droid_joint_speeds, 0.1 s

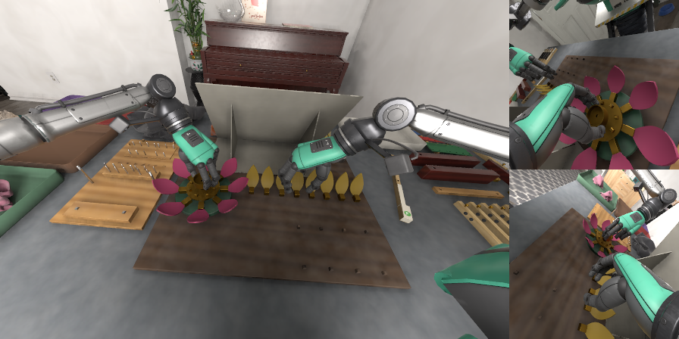R joints 71 93 -57 132 111 -58 -31, 384 -225 117, 0 0 -100, 40 91 0, 33, tips 15 23 125, 24 71 126, 6 71 125, -10 40 66, -21 40 59. L joints 100 17 -90 66 125 -91 -94, 501 1 81, 0 0 -100, 80 60 0, 40, tips 15 -19 125, 24 -74 125, 6 -75 125, -10 -43 56, -22 -41 51. Torso joints 182. Base. Camera 172 -27 429, 67 -25 -70, -29 -95 6

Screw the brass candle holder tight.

[0.00, 0.02, 0.00, 0.01, 0.01, 0.01, -0.01, 0.65, 0.000, 0.000, 0.000, 0.000, 0.000, 0.000, 0.000, 0.000, 0.000, 0.000, 0.000, 0.000, 0.000, 0.000, 0.000, 0.00, 0.01, 0.00, 0.02, 0.00, 0.01, 0.01, 0.55, 0.001, 0.021, 0.003, 0.002, -0.018, 0.002, 0.000, -0.018, 0.003, 0.000, 0.000, 0.000, 0.000, 0.000, 0.000, 0.000, 0.000, 0.000, 0.00]
